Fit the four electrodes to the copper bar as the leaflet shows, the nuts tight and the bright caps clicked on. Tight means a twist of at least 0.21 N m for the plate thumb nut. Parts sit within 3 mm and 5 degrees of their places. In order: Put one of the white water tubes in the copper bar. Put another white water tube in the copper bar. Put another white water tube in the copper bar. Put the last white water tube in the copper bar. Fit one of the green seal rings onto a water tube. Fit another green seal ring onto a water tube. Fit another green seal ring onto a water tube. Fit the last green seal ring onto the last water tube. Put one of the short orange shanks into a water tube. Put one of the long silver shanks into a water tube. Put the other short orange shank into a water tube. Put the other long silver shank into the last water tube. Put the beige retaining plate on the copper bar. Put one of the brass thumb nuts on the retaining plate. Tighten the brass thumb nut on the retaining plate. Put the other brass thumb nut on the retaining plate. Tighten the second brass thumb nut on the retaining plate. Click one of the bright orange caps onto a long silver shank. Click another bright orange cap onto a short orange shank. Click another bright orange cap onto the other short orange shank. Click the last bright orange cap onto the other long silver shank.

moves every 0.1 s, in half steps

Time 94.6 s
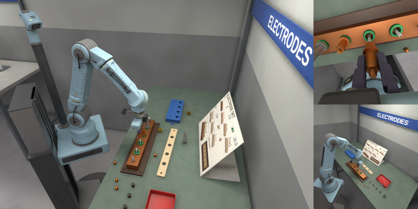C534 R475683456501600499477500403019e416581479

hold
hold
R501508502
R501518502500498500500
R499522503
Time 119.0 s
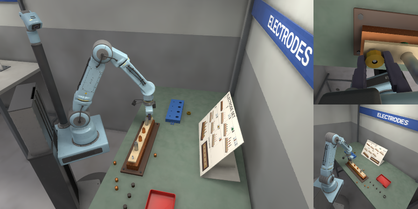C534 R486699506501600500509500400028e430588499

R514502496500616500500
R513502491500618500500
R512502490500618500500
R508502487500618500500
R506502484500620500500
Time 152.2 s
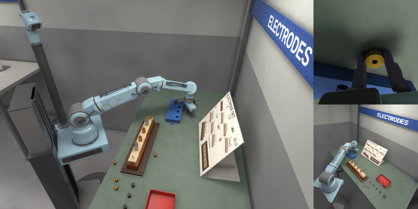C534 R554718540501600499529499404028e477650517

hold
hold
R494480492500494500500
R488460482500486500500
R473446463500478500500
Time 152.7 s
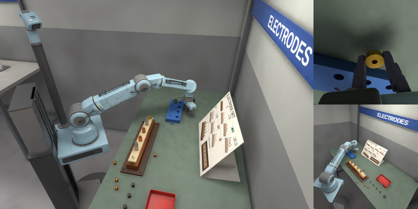C534 R553714538501600499534499406028e476645515

R458448447500474500500
R446444433500470500500
R436442418500468500500
R430444408501466502500
R426446403501466502500
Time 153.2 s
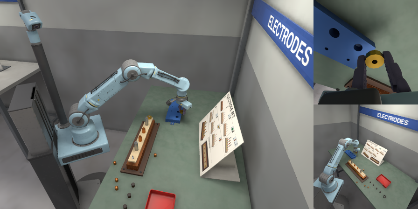C534 R535697515501600500562499422028e464616501

R423450402500466500500
R423454402498466501500
R424456399498466501500
R424460399501466502500
R424462399501468502500
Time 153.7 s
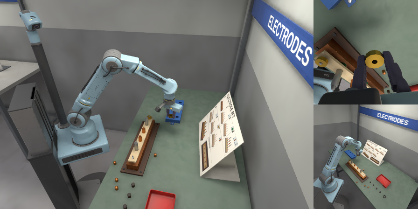C534 R514686488501600500584500446028e445595483

R424466399500468500500
R422468396500466500500
R422472396500466500500
R421476394498466501500
R418480394499464503500
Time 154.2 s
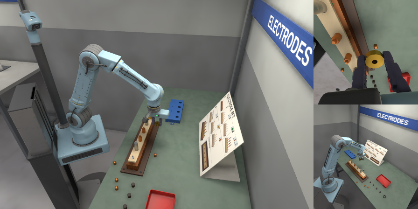C534 R492678459501600500597499475028e425585472

R418486394501462502500
R422494396500464500500
R422504396500464500500
R422520396500462500500
R428540406500462500500
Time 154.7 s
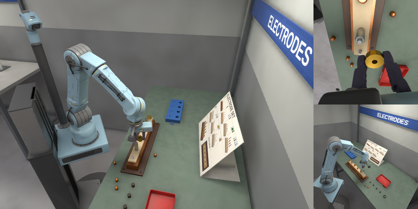C534 R472678433500600500600500507028e413582464

R442562426498464501500
R460572447498472501500
R480560473500482500500
R494536492500492500500
R500516500
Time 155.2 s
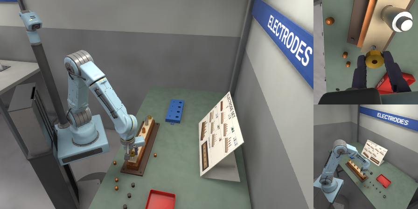C534 R463694421499600500596501529028e416585454

hold
hold
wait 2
R499502503502498499500
R499506503
R500510500
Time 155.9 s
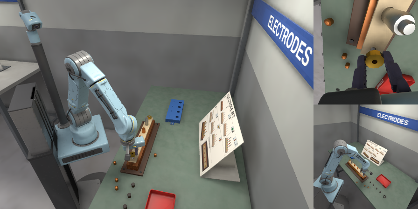C534 R463695421500600500596500529028e416586453

R500512500
R500512500
R500510500
R500510500
hold
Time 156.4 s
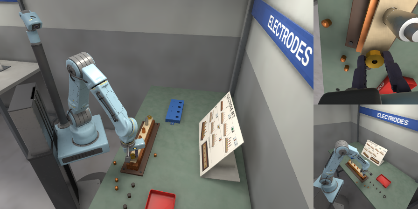C534 R463698421500600501596500529028e418587452

R500502500
hold
hold
R499500506500542500500
R499502510497586499500
R500502512497604499500
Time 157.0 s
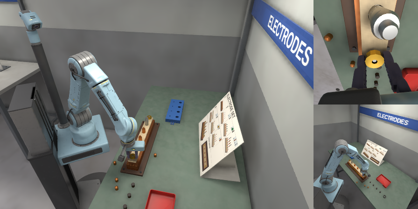C534 R463698422500600500599500488028e419587454

R503502512498610501500
R506502513498610501500
R509502511498610501500
R511502509500612500500
R513502506500614500500
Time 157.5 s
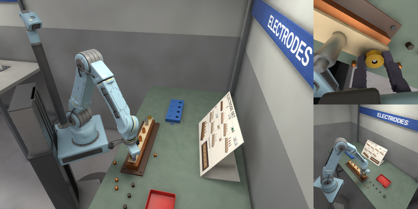C534 R465698425501600499547499412028e424586462

R514502503500612500500
R514502500500616500500
R515502497500616500500
R513502494500618500500
R512502492500618500500
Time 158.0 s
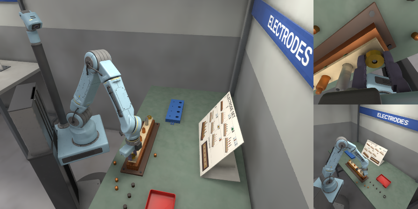C534 R469698425500600499434499425028e431588469

R509502489500616500500
R508502487500618500500
R505502485500618500500
R500502486500616500500
R497502485500618500500e543526532
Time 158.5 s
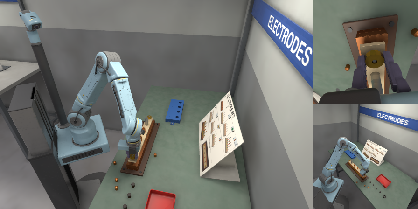C534 R470698421500600499404500526028e441593476

R494502487500618500500
R492502488500616500500
R489502491500618500500
R487502492500618500500
R485502495500618500500
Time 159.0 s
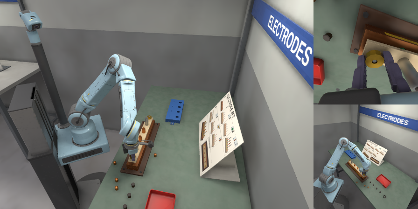C534 R467698418500600499482501598028e452601485

R486502500500616500500
R488502500500594500510
R494502499500548500509
R499502496500490500500
R507500496500432500500
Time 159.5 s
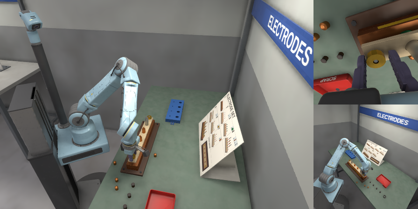C534 R465699418500600499529501596037e459608490

R514500496500394500500
R517500501500382500500
R518498505500384500500
R515498509500384500500
R512500511500384500500
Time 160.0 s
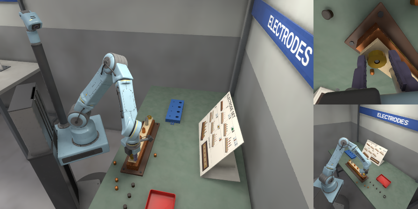C534 R470699419500600499422501563037e448598480

R510500515500384500500
R505500518500386500500
R502500518500384500500
R497498517500384500500
R494500516500384500500
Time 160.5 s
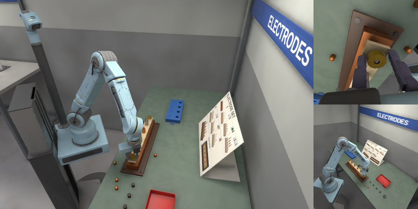C534 R470699424500600499409500458037e437591473

R491500515500382500500
R489500512500386500500
R485500510500384500500
R483500507500384500500
R482500502500384500500
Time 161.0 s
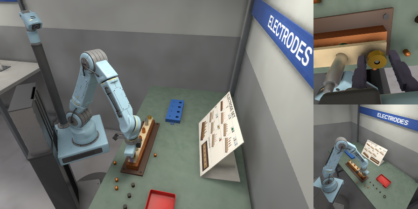C534 R467699426500600499498499400037e428587465

R482498498500386500500
R484500494500390500500
R485500491500390500500
R488500489500388500500
R491500487500390500500
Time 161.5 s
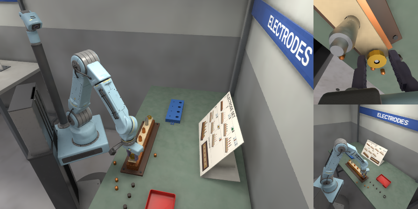C534 R463699424500600499586500450037e421586458

R495500484500388500500
R498500482500388500500
R502500484500398500500
R503500491502438499500
R502500496502478499500
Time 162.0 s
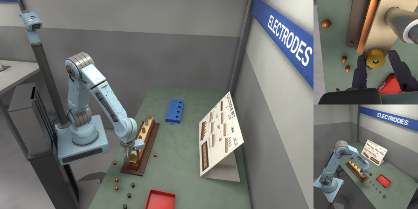C534 R463699421500600499596500529037e417587451

hold
hold
R501500502500506500463
R502500503500516500500
R500500507500552500500
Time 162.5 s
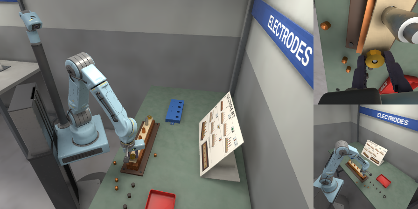C534 R463699421500600500598500519029e417587451

R499500513500592500500
R503500515500610500500
R504500514500612500500
R509500513500612500500
R509500511500610500500e528502532
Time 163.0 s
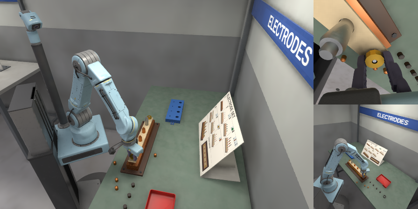C534 R464699424500600499566499425028e422586459

R513500508500612500500
R513500506500612500500
R516500502500612500500
R516500499500614500500
R517500496500618500500
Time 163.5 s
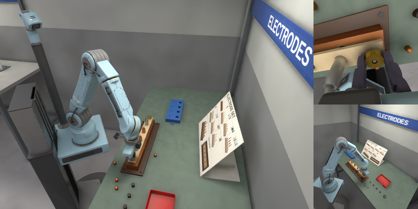C534 R467699425500600499465499406028e429588466

R514500493500616500500
R512500490500618500500
R510500486500616500500
R507500486500618500500
R503500483500618500500
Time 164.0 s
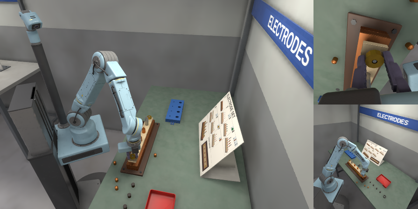C534 R470699423500600499402500480028e438591473

R499500484500616500500
R496502483500618500500
R493502486500616500500e544530534
R490502488500616500500
R486502490500618500500
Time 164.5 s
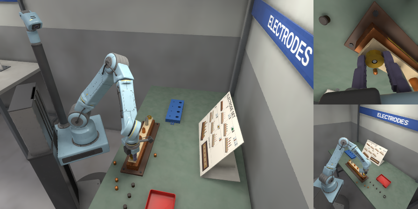C534 R468699419500600499439501579028e449599482

R486502493500616500500
R483502497500616500500
R483502499500616500510
R488500500500586500509
R492500498500538500500
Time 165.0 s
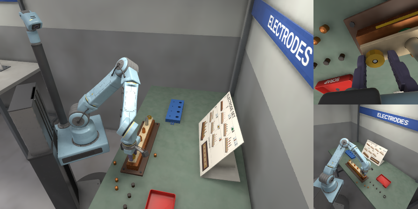C534 R465699418500600499539501592037e459609491

R501502497500480500500
R508502494500426500500
R514500496500398500500
R516498499498392501500
R517498503498390501500
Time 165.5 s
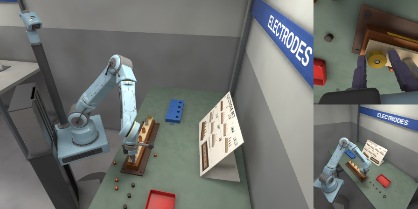C534 R467699418500600499473501596037e453602485

R514500507500390500500
R512500511500390500500
R510500515500394500500
R508500516501392502500
R503500515501392502500
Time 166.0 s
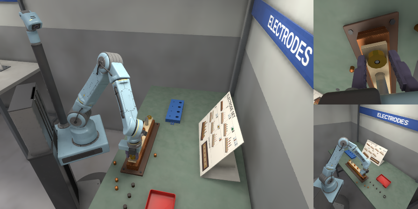C534 R471699421500600499401500515037e443594476

R501498516500392500500
R497498517500392500500
R494500516500392500500
R490500514500392500500
R488500510500394500500
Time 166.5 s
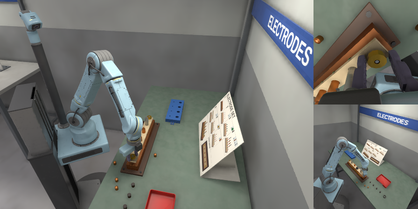C534 R469699425500600499429499430037e433589470

R487500509500392500500
R484500505500392500500
R482500502500390500500
R483500499500392500500
R485500495500392500500
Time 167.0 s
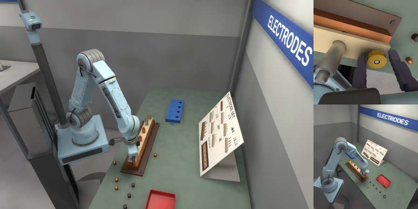C534 R465699426500600499536499407037e425587463

R486500493500394500500
R488500489500394500500
R488498486500392500500
R493500486502392499500
R497500485502390499500
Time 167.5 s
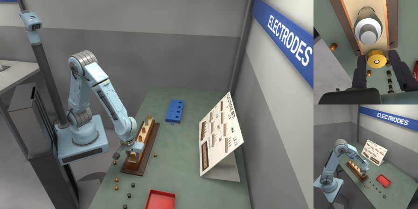C534 R462699423500600499596499472037e419586456

R502500484500392500500
R504500488500422500500
R503500493500464500500
hold
hold
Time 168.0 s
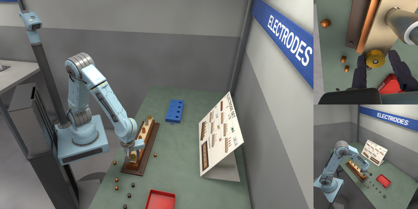C534 R463699421500600499596500529037e417587451

R500500500500502500463
R501500502500504500500
R502500503500514500500
R500502507500552500500
R500502512500592500500
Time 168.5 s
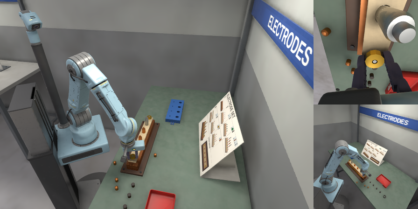C534 R463699421500600499599500511028e418587452

R503502515500610500500
R504502514500610500500
R508502512500610500500
R510502512500614500500
R513502508500614500500
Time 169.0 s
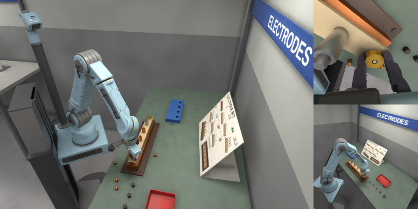C534 R464699425500600499549499413028e423587460

R513502506500612500500e530504531
R514502503500612500500
R516502499500616500500
R515502497500616500500
R514502493500618500500
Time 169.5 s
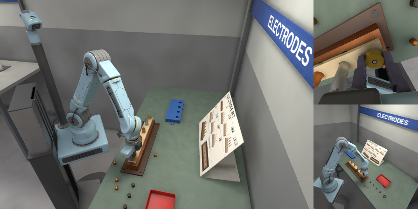C534 R468699425500600499445499416028e431588468

R512502490500616500500
R509502489500618500500
R507502486500620500500
R505502485500618500500
R500502486500616500500
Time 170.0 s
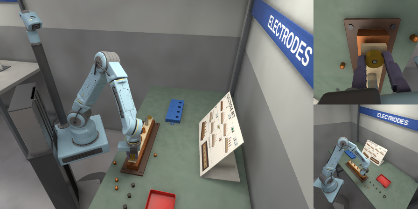C534 R470699422500600499401500513028e440593475

R497502485500616500500e541526533
R494502487500616500500e545530535
R491502489500618500500
R489502491500618500500
R487502494500616500500
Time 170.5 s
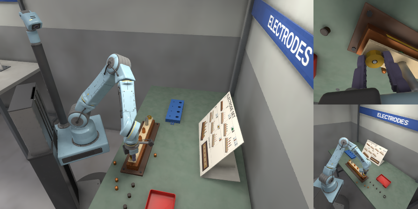C534 R468699419500600499458501591028e451600484

R486502497500616500500
R486502500500618500510
R488502500500586500509
R494500499500538500500
R501500494500480500500
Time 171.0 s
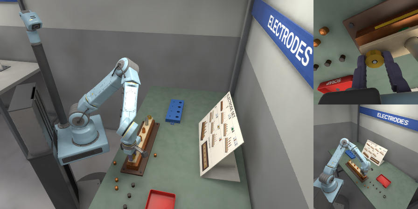C534 R465699419500600499537501593028e460609491

R507500493498426501500
R513500494498398501500
R517500501501390502500
R517500503501388502500
R514500507500388500500
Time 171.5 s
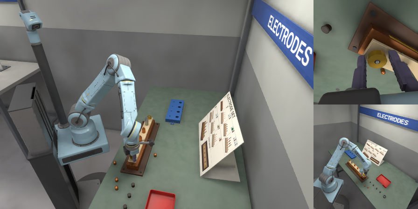C534 R469699418500600499444501583037e451600483

R512498511500392500500
R510500515500394500500
R507500514500394500500
R503500515500394500500
R501500516500394500500
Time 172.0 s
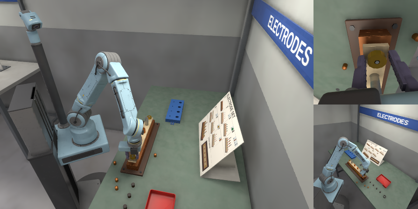C534 R471699422500600499400500494037e441593475

R497500517500390500500
R494498516500392500500
R490498514500392500500
R489500512500392500500
R487500509500392500500
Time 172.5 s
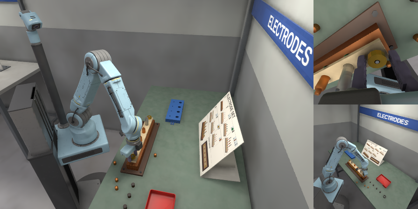C534 R469699426500600499455500411037e432589468

R484500505500392500500
R482500502500392500500
R484500498500394500500
R485500495500392500500
R485500491500390500500
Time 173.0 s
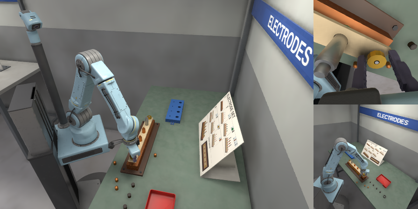C534 R464699426500600499553499415037e424587461

R486500490500392500500
R490500488500390500500
R493500486500392500500
R496500483500392500500
R502500484500392500500
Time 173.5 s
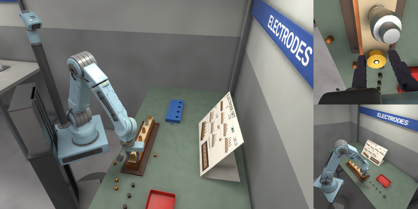C534 R462699422500600499600500503037e418587454

R504500488500420500500
R503500493502464499500
hold
R500500500500500500500
hold
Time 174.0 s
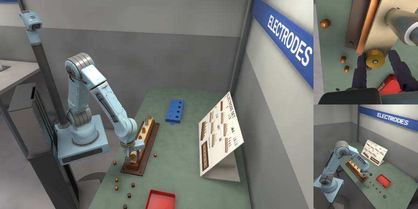C534 R463699421500600499596500529037e417587451

R500500500500502500463
R500500500500504500500
R501500502500506500500
R501502504500536500500
R499502510500578500500
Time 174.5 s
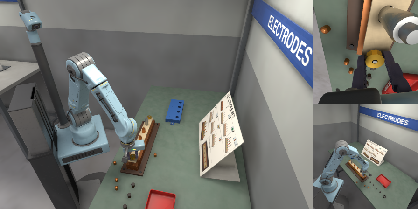C534 R463699421500600499600500508029e418587452

R502502513500604500500
R504502514500612500500
R507502514500612500500
R510502512500612500500
R511502509500612500500
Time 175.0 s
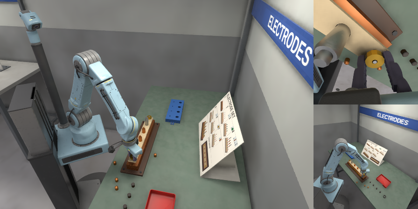C534 R464699425500600499565499424028e423587459

R514502507500614500500
R515502505500612500500e533506531
R516502502500614500500
R515502497500618500500
R516502495500618500500
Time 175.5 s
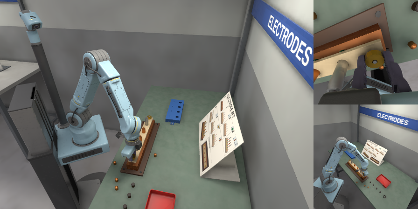C534 R468699425500600499452499412028e430588467

R513502491500616500500
R511502488500616500500
R508502487500616500500
R505502485500618500500
R502502484500618500500
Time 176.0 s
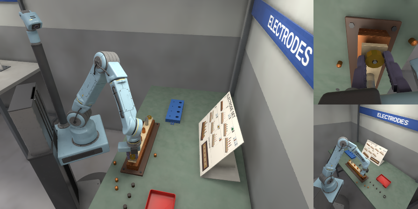C534 R470699422500600499400500493028e440592474

R497502485500616500500
R496502486500616500500
R491502487500620500500e545532535
R489502491500618500500
R487502492500616500500
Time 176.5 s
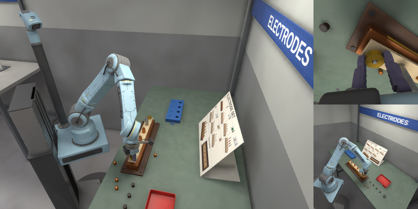C534 R468699419500600499460501592028e450600483

R485502495500616500500
R484502498500618500500
R487502502500604500510
R493500500498558501509
R498500497498504501500
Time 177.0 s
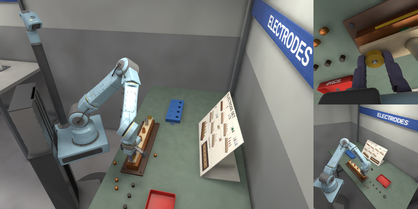C534 R465699419500600499539501592028e460609491

R506500494500446500500
R512500492500406500500
R515500497500390500500
R517500503500388500500
R516500506500392500500
